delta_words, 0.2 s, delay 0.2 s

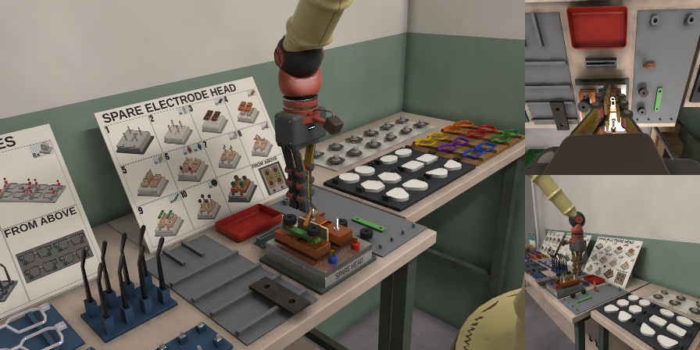R 57 424 893, 0 100 -1, 72 0 69, 8. Base. Camera 1342, -2 38 92, 100 5 0

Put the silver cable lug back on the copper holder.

R down 13 tipaway 0 close 7 B500500500
